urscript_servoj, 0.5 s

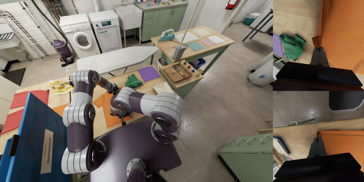R joints -48 18 79 64 -30 41 68, 288 -44 852, 5 -44 -90, -11 89 -44, 3. L joints -11 61 6 84 51 27 -26, 534 13 880, 10 -38 -92, -11 91 -39, 4. Torso joints 776. Base. Camera 10 -20 1639, 53 -16 -83, -29 -96 0
servoj([-0.8459, 0.3095, 1.3767, 1.1226, -0.5262, 0.7164, 1.1918]) # right
rq_move(246) # right
servoj([-0.2005, 1.0574, 0.1127, 1.4683, 0.8853, 0.4749, -0.4599]) # left
rq_move(245) # left
set_torso([0.776])
set_base([0.000, 0.000, 0.0000])

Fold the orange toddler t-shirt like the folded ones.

servoj([-0.9345, 0.5119, 1.2587, 1.0275, -0.5318, 0.8668, 1.2718]) # right
rq_move(250) # right
servoj([-0.0851, 1.0896, 0.2251, 1.4125, 1.1825, 0.5591, -0.8537]) # left
rq_move(248) # left
